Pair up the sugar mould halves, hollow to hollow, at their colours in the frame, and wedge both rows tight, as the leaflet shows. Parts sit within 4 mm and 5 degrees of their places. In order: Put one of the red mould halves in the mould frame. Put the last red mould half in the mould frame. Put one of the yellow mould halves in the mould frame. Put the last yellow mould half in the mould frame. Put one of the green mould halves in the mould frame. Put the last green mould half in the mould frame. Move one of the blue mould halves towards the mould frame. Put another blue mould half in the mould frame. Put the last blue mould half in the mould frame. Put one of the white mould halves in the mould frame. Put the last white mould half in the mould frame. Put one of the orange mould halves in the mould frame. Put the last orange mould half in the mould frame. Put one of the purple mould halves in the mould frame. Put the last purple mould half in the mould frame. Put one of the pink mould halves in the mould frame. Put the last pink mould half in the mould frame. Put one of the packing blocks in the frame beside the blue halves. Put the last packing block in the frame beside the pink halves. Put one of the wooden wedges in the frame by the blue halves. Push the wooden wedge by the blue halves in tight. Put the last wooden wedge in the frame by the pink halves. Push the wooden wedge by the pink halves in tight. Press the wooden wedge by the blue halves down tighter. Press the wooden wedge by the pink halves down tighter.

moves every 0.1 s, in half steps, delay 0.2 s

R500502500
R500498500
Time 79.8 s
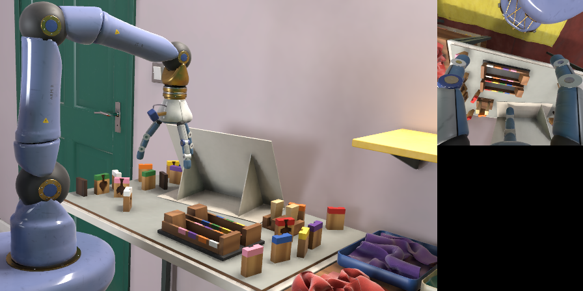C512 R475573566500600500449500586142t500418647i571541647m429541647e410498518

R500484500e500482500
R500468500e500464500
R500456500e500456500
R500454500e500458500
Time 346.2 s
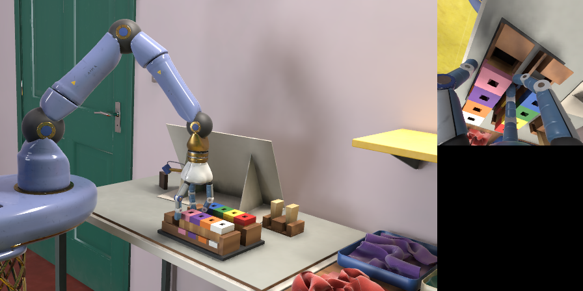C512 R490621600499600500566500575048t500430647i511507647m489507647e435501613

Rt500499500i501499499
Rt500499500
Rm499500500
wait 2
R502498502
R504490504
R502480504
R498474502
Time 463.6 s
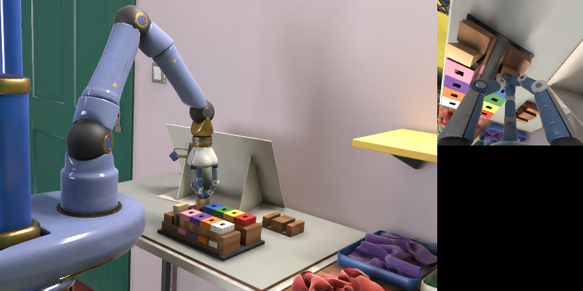C512 R495615618506600496567499574000t500494645i506504645m494504645e444493594

hold
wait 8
R502524496
R500510496
R500498498
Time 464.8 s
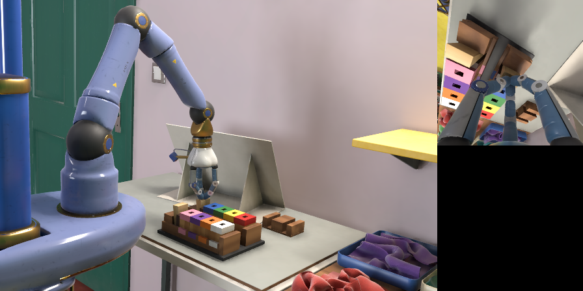C512 R495615618506600495567500574000t500494645i506504646m494504645e444493594

R498486498
R490480493
R481482485
R469488474
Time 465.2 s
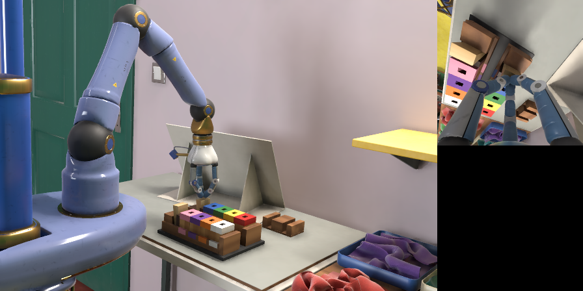C512 R494612617506600495567500574000t500492647i507504646m493504647e442491591

R460494462
R456500457
R458504456
R464508458
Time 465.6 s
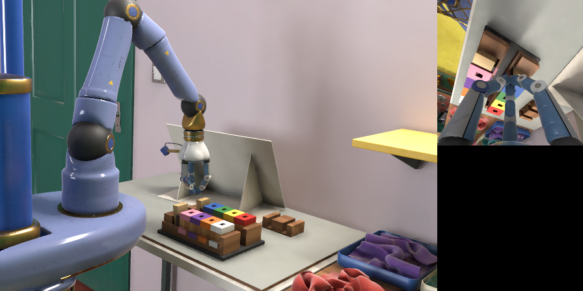C512 R486609609506600496567499574000t500492647i507504646m493504647e437486583

R468512464
R479516473
R489516483
R496510492
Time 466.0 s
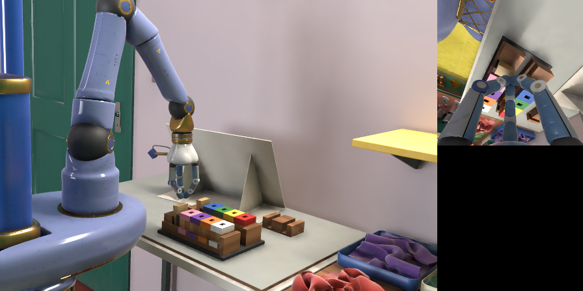C512 R480611602506600496567499574000t500492647i507504646m493504647e435484577

R498506498
hold
hold
hold
hold
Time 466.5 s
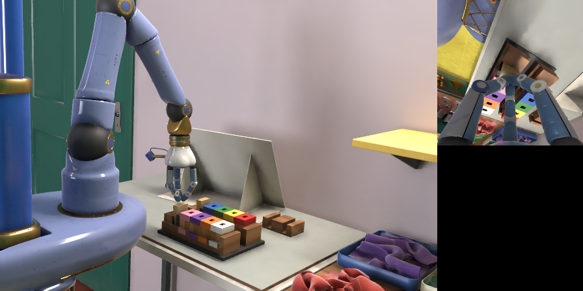C512 R480611601506600495567500574000t500492647i507504646m493504647e435484577

R500508500
R500512500
R500514500
R502514498
R502514498
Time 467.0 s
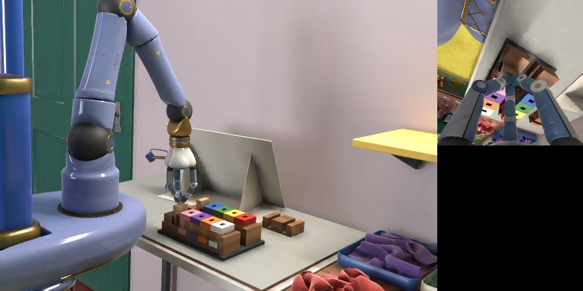C512 R480613601506600495567500574000t500492647i507504646m493504647e436484578

R500512500
R500514500
R500516500
R502518500t500501500m501499500
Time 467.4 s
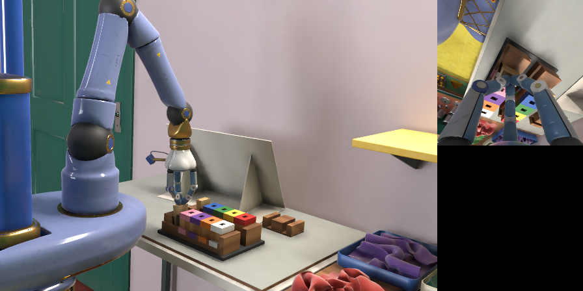C512 R480614601506600495567500574000t500493646i507504646m493504646e437485580

R502522500
R502524498i497498499
R502528498
R502530498
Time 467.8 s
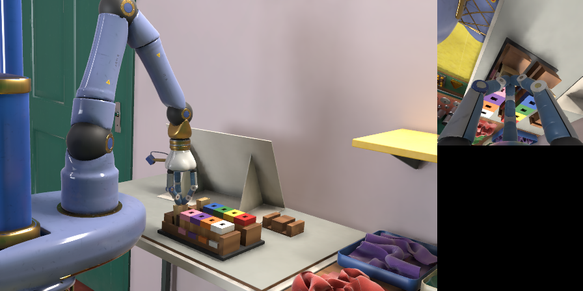C512 R480614601506600495567500574000t500493646i507504646m493504646e437485580

R502532498
R502534498
R502538498
R502540498
R502538500
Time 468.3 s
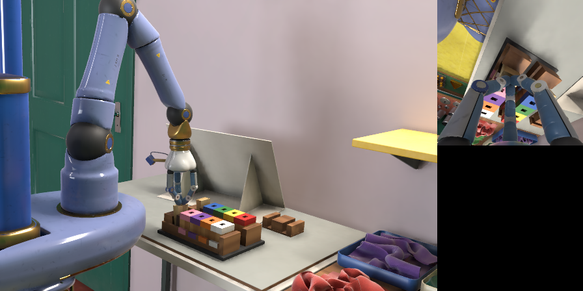C512 R480615601506600495567500574000t500493646i506504646m493504646e437485581

R504504502
hold
hold
hold
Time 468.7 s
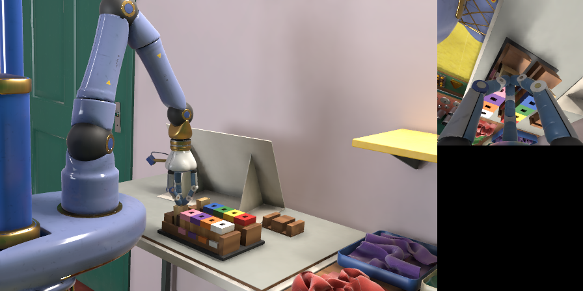C512 R481614601506600495567500574000t500492647i507504647m493504647e437485580

hold
R498498500
R496488500t500501500m501499500
R498478502
R500474502
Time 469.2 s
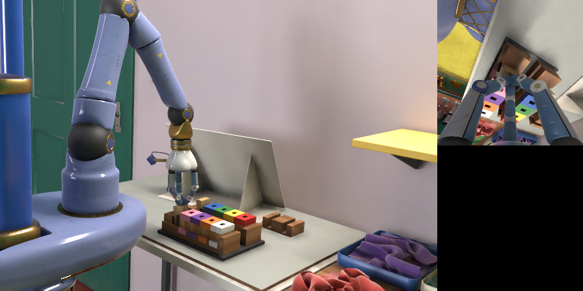C512 R480613601506600495567500574000t500492647i507504647m492504647e436485578

R502484502
hold
hold
hold
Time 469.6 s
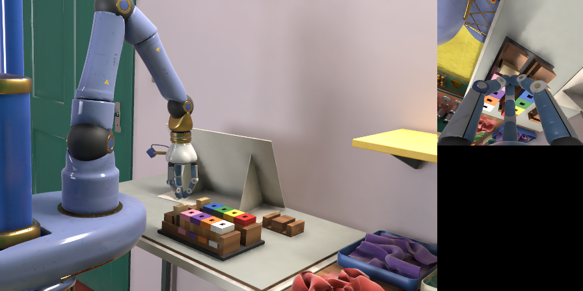C512 R480608602506600495567500574000t500492647i507504647m492504647e435483574

hold
hold
hold
R500504502
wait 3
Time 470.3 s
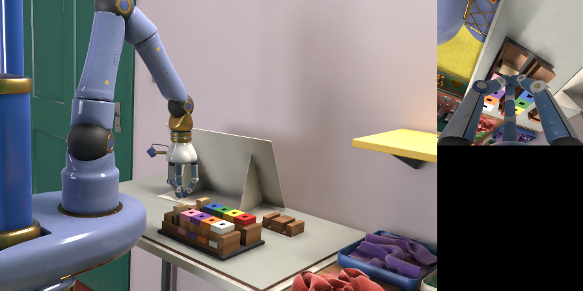C512 R480609602506600495567500574000t500492647i507504647m492504647e435483575

R504490502t500496499i504502500m497502499
R508476504502500502500t500490499i509505500m492505499
R513472511504500504500t500485500i513508500m488507500
R519478515504500504500t500483500i516509500m485509500
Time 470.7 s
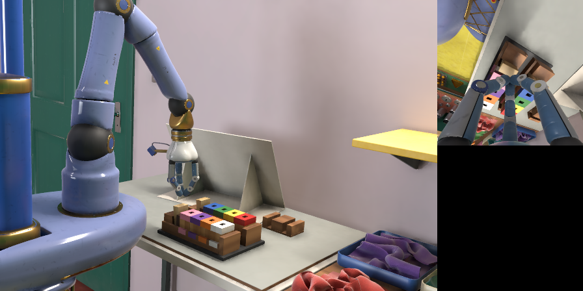C512 R481605603505600496567500574012t500485647i512506646m488507646e434483572

R525482519504500502500t500483500i516510500m484509500
R529486520504500502500t500483500i517510500m483510500
R531490520502500504500t500483500i516510500m483510500
R529492520502500504500t500483500i516509500m484510500
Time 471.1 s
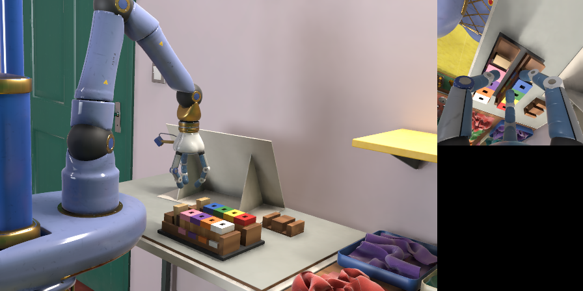C512 R487600607502600499567500574057t500463647i531518647m469518647e435483572

R523494517504500502500t500482500i516509500m484509500
R519496513t500482500i516509500m484509500
R512500509t500482500i516509500m484509500
Rt500483500i516509500m484509500
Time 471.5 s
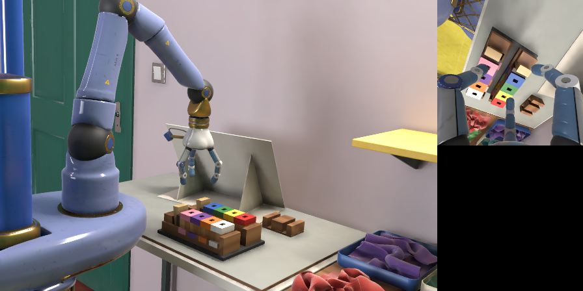C512 R491598611500600500567500574102t500440647i550529647m449529647e438484576

Rt500486500i516509500m484509500
Rt500487499i513507499m487507499
hold
Rt500495500
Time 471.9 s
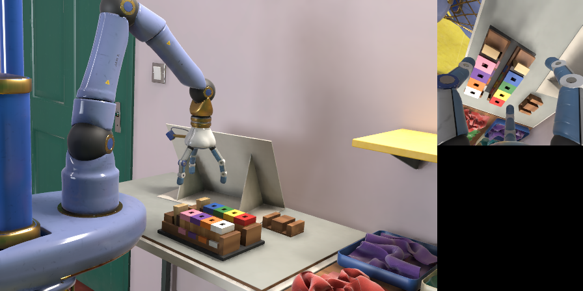C512 R492598611500600500567500574142t500421647i570540647m430540647e438484577

hold
hold
hold
hold
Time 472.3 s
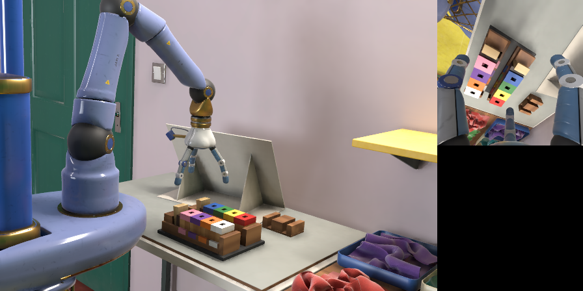C512 R492598611500600500567499574142t500417647i571541646m429541646e438484577

hold
hold
hold
hold
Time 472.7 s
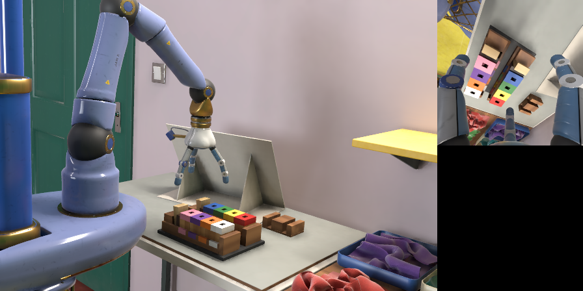C512 R492598611500600500567499574142t500418647i571541646m429541646e438484577

hold
hold
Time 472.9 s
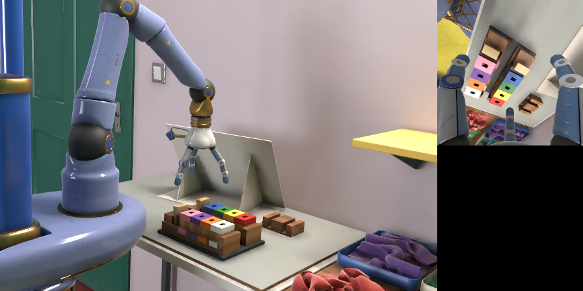C512 R492598611501600500567499574142t500418647i571541646m429541646e438484577

hold
hold
hold
hold
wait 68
done
